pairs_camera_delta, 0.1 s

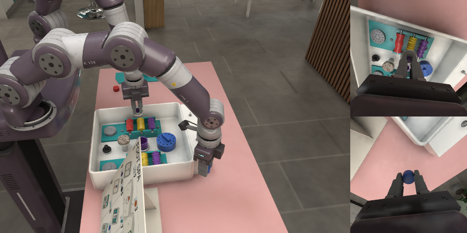R 95 160 887, 0 75 66, 46 -59 67, 31. L -149 -28 1115, 0 75 67, 98 -14 16, 13. Base. Camera 1637, 0 -75 -66

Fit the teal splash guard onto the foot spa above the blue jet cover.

R: position x=+10 y=+0 z=+0 rotation rx=+0.1 ry=-5.0 rz=-4.2 grip=-8 | L: position x=+8 y=+29 z=-22 rotation rx=-0.5 ry=+0.0 rz=+0.0 grip=-5 | base forward=+0 left=+0 turn_left=+0.0
